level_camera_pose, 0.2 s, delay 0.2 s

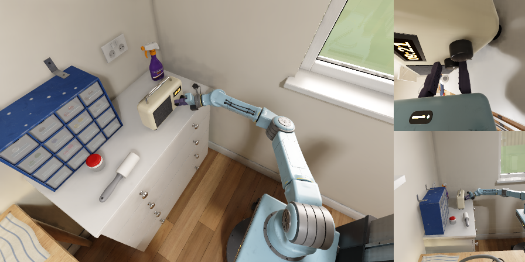R -101 740 718, -97 25 7, 26 86 43, 35. Base. Camera 1607, -1 81 59, 100 2 0
R475685429403525507526586543035 B500500500

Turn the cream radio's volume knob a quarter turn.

R476686429
